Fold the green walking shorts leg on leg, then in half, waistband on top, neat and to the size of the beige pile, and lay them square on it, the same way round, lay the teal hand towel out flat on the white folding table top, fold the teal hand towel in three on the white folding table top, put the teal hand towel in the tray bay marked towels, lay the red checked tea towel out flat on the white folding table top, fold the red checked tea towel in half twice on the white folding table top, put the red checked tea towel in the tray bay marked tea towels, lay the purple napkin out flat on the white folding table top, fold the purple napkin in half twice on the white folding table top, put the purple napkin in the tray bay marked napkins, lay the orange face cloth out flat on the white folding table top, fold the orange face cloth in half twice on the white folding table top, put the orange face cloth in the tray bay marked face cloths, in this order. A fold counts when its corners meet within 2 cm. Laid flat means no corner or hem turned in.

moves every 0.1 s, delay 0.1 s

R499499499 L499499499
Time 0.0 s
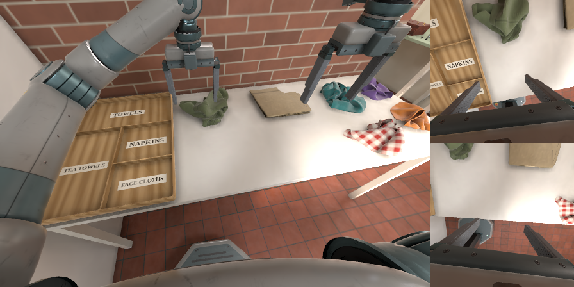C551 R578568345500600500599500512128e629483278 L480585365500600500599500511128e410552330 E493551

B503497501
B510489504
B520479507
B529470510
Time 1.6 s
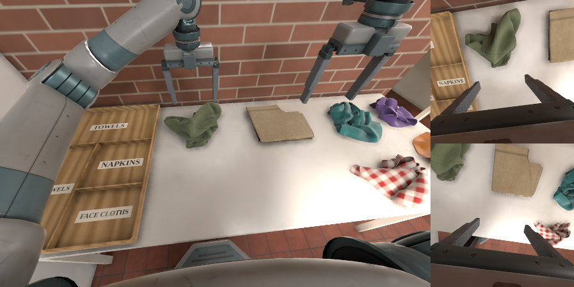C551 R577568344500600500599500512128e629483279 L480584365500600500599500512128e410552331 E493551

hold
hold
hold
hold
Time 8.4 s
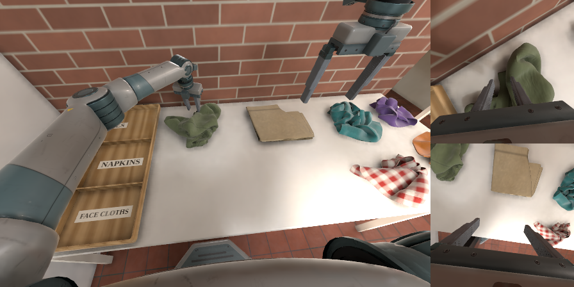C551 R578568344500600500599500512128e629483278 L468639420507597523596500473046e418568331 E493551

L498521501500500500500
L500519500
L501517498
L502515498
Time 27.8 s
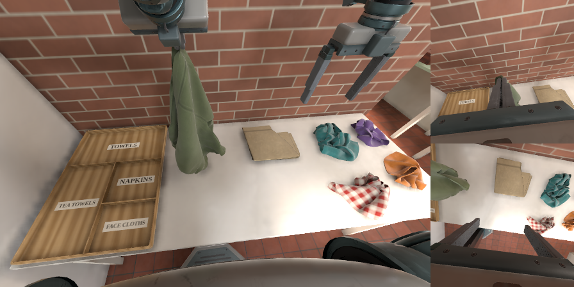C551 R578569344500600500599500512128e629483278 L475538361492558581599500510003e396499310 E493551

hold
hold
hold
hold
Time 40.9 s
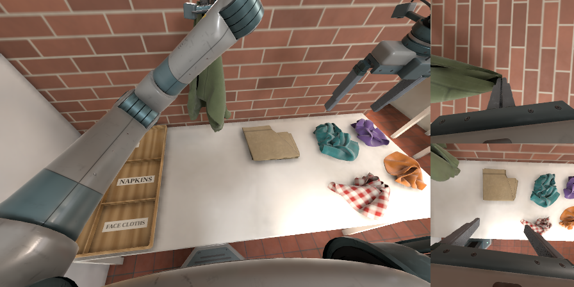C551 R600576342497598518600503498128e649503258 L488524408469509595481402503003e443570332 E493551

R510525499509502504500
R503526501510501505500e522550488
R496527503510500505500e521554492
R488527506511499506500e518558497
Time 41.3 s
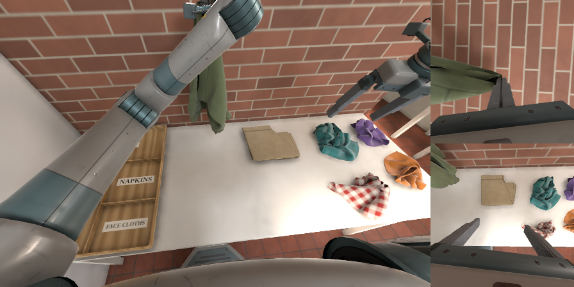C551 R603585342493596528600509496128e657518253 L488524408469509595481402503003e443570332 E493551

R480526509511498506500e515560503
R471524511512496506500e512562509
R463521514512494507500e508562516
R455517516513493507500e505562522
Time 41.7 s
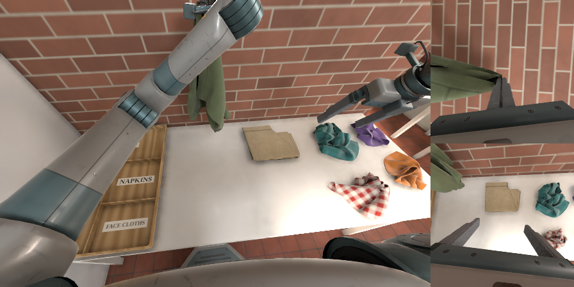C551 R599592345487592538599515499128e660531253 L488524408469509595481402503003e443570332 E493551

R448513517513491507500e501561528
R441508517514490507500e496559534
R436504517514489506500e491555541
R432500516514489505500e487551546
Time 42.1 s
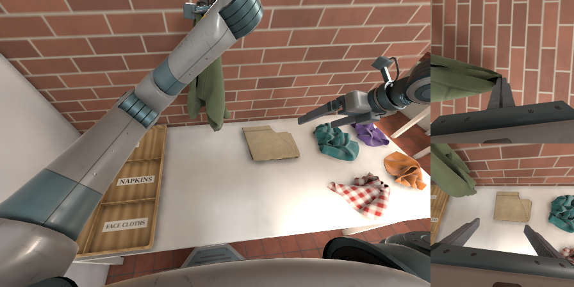C551 R584597351476584548597521510128e661550260 L488524408469509595481402503003e443570332 E493551

R430497516513489504500e481547553
R430495515512489502500e476542558
R435494514510490501500e473536558
R441494512509491499500e470530557
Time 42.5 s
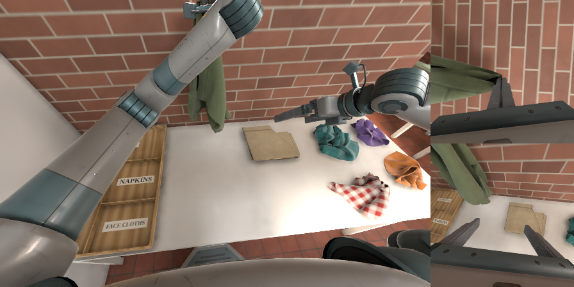C551 R561598357466575556594523526128e654569280 L488524408469509595481402503003e443570332 E493551

R446494510508492498500e468525554
R450493509507494496500e466520554
R453492508507495496500e464516552
R456491507507496495500e463512549
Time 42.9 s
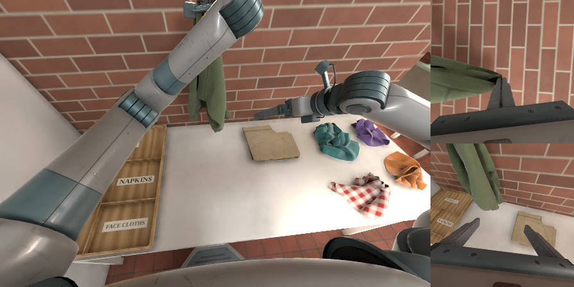C551 R547596360463572559592519534128e647574293 L488524408469509595481402503003e443570332 E493551

R459489506506496495500e464509545
R462488505506496495500e464505542
R465488504506497496500e466502538
R467488503506497496500e468501534
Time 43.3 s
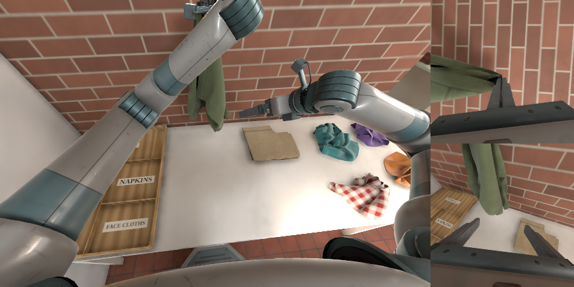C551 R534594362464570562591512539128e636578308 L488525408469509595481402503003e443571332 E493551

R470487502506498496500e469499531
R473487501506498497500e472498526
R476488500505498497500e475497522
R480490499505499497500e479497518
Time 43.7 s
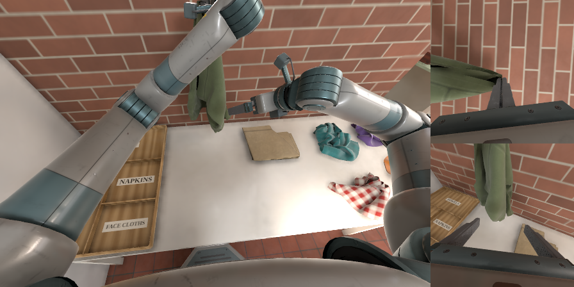C551 R524590364465567566590505543128e624577320 L488524408469509595481402503003e444570332 E493551

R483491499504499498500e482497515
R487493499503499498500
R490495499
R494495499
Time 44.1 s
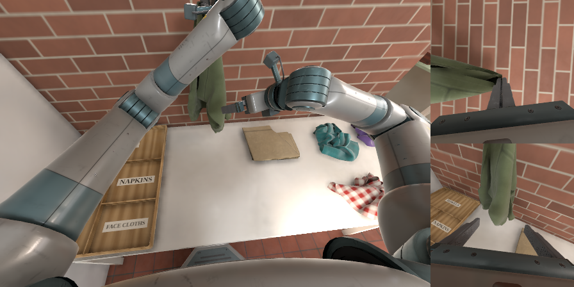C551 R519588364466565568590501544128e620576323 L489524408469509595481402503003e444570332 E493551

R496497498501500500500
hold
hold
hold
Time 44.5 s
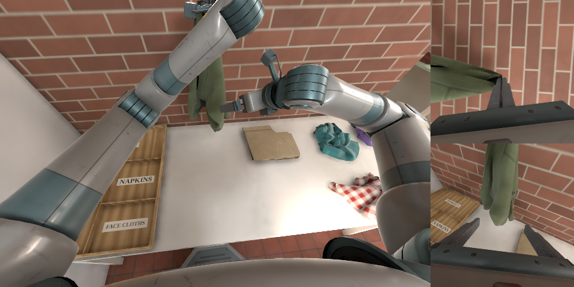C551 R518587364466564569590500544128e618575325 L489524408469509595481402503003e444570332 E493551

hold
hold
hold
R498498497
hold
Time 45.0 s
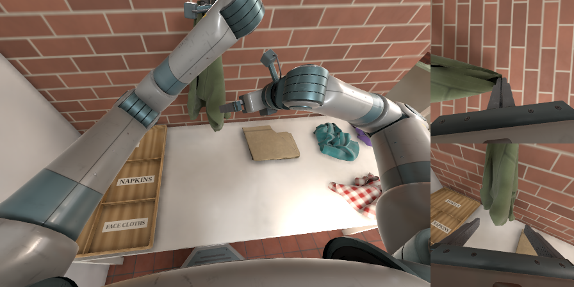C551 R518587364466564569590500544128e618575325 L489524408469509595481402503003e444570332 E493551

hold
hold
hold
hold
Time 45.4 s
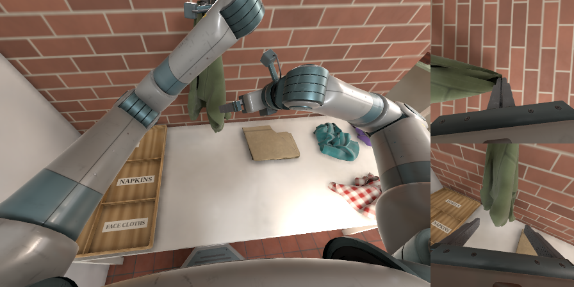C551 R518587364466564569590500544128e618575325 L489524408469509595481402503003e444570332 E493551

hold
hold
L499498498497502502500e504503499
L499498497493504504500e507505498
L499499496489507507500e505501499
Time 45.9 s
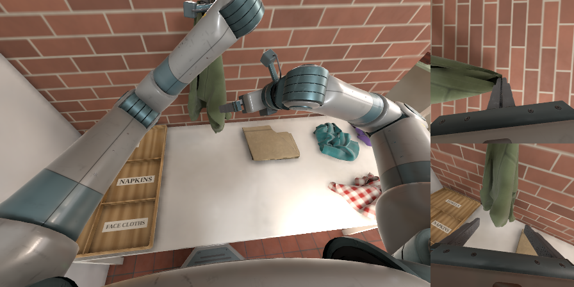C551 R518587364466564569590500544128e618575325 L489524408470510595482402504003e444570332 E493551

L499499495486509509500e501493501
L499499495484510510500
L499498495483511511500
L499498495482511511500e491475504
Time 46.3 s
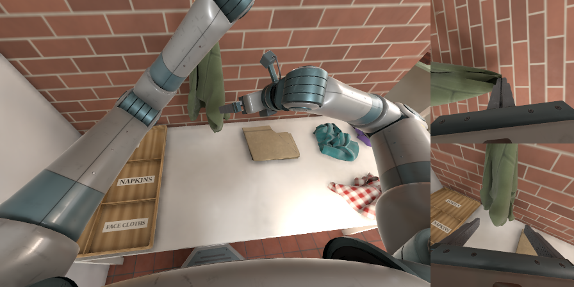C551 R518587364466564569590500544128e618576325 L489525407477522595492402521003e445570332 E493551

L499499494482511511500e490472504
L499498494482511511500
L499498493482512511500
L499498493482512511500
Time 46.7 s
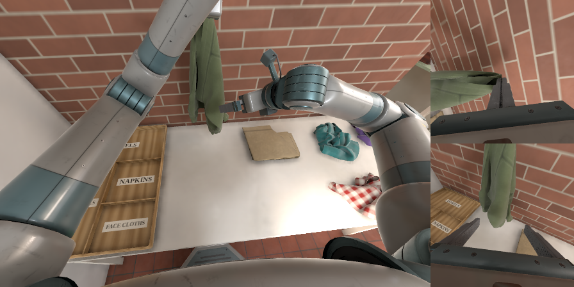C551 R518586364466564569590500544128e618575325 L489524406484538591507408539003e442561333 E493551

L499498493482512511500
L499498493482511511500e496469500
L499498492482511511500e488460499
L497498491482511511500e482454498
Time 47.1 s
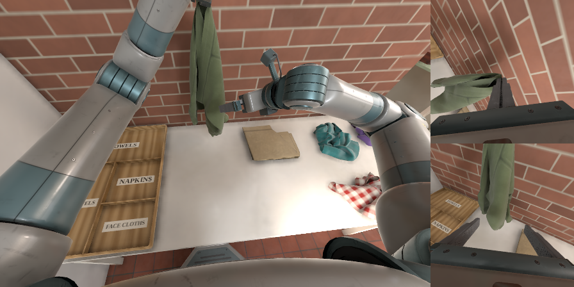C551 R518586364466564569590500544128e617575325 L489524405490556583526421556003e441549333 E493551

L496497491482511511500e484454497
L497497492485510509500e488461496
L497497493488509508500e491469496
R499499498 L498498495492511510500e487472495
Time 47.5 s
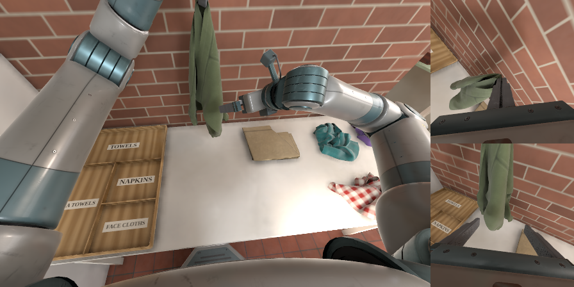C551 R518587364466564569590500544128e618575325 L489524403492568573540435565003e437537332 E493551

L498497497495515514500e481469494
L498497497496521520500e474463491
L498497497496526525500e471456488
L497498497496531530500e472453485
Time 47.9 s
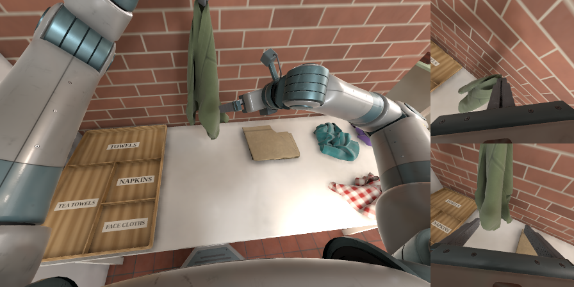C551 R518586364466564569590500544128e617575325 L489524402492570571560447560003e432529331 E493551

L497499497496535534500e478461486
L498499497496537536500e485472489
L499499498496538537500e492481492
L499498498496538538500e495485494
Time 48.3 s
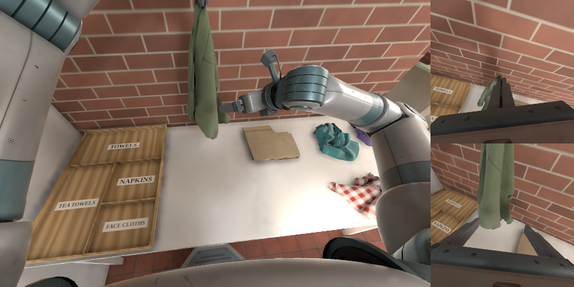C551 R518587364466564569590500544128e618575325 L488524402492570571594482529003e423515326 E493551

L499499498496539538500e496487494
L499497497496539539500e497487494
L499497497496539539500e497487494
L499497497496539539500
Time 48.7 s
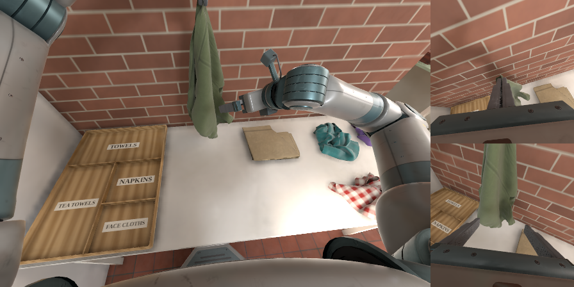C551 R518586364466564569590500544128e618575325 L489524402493570571596523487003e422510324 E493551

L499498497496539538500
L498499498496539538500
L498498498496539538500
L498498498496539539500
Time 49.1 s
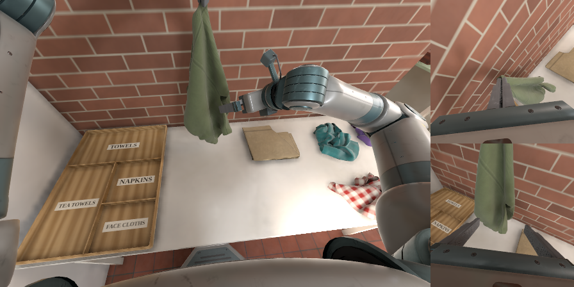C551 R518587364466564569590500544128e618575325 L488524402493571570566556450003e421507322 E493551

L498499498496539539500
L499498498497539539500
L498498498497539538500e499489495
L499498498497539538500
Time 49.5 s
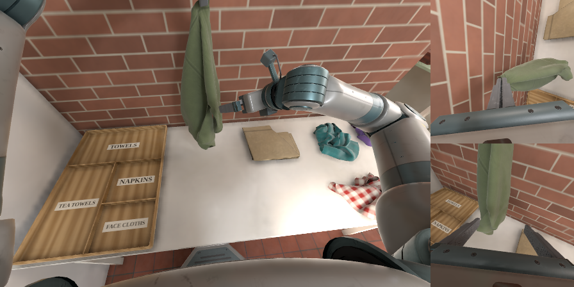C551 R518587364466564569590500544128e618575325 L488524402493571570520570431003e420505321 E493551

L498498498496539538500
L498498498496539539500
L498499498496539539500
L499499498497539539500
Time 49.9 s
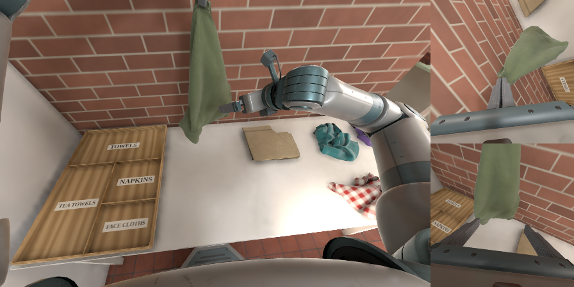C551 R518587364466564569590500544128e618575325 L488524402493571570455560434003e420501319 E493551

L499498498497538538500
L499498498497535535500
L499497498497531531500
L499498498497526525500
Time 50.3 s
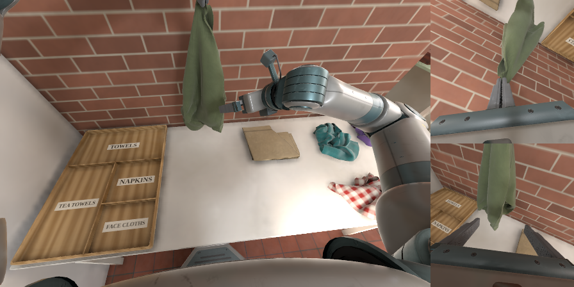C551 R518587364466564569590500544128e618575325 L488524402493571570418536455003e420499318 E493551

L499498498498520520500
L499498498499513513500
hold
hold
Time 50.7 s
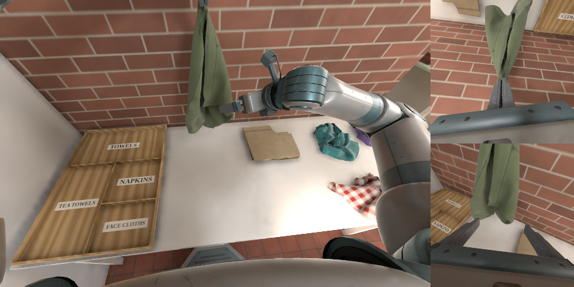C551 R518587364466564569590500544128e618575325 L488524402492571570405516474003e420498317 E493551

hold
hold
hold
hold
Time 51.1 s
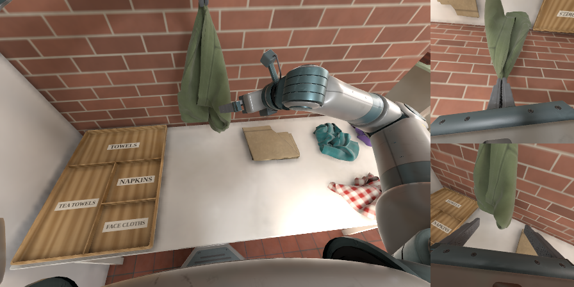C551 R518587364466564569590500544128e618575325 L488524402492571570404515474003e420498317 E493551

hold
L498498498
hold
hold
